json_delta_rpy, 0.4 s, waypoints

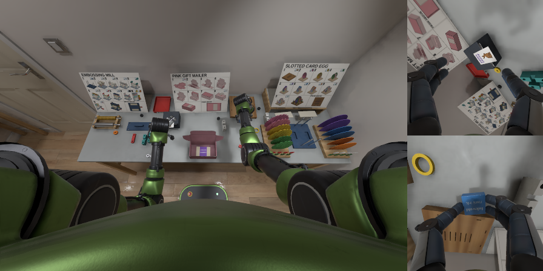R 630 -285 82, 0 2 -100, -23 97 2, 36, tips 0 -28 145, 12 25 146, -12 25 146. L 524 223 185, 69 -10 -71, -50 64 -58, 100, tips 0 59 145, 12 -58 147, -12 -58 147. Base. Head 0 64. Camera 95 0 931, 43 0 -90, 0 -100 0

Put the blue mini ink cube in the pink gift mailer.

{"right": {"position": {"x": -2.1, "y": 1.7, "z": 26.5}, "rotation": {"roll": 0.0, "pitch": -0.2, "yaw": -0.5}, "grip": 0.17, "thumb": {"thumb_x": 0.0, "thumb_y": 6.1, "thumb_z": -1.1}, "index": {"index_x": 0.0, "index_y": -4.4, "index_z": -1.1}, "middle": {"middle_x": 0.0, "middle_y": -4.2, "middle_z": -1.3}}, "left": {"position": {"x": 0.6, "y": 0.0, "z": -0.3}, "thumb": {"thumb_x": 0.0, "thumb_y": 0.3, "thumb_z": 0.0}, "index": {"index_x": 0.0, "index_y": 0.4, "index_z": 0.0}, "middle": {"middle_x": 0.0, "middle_y": 0.5, "middle_z": 0.0}}, "head": {"pan": 0.1, "tilt": 0.0}}
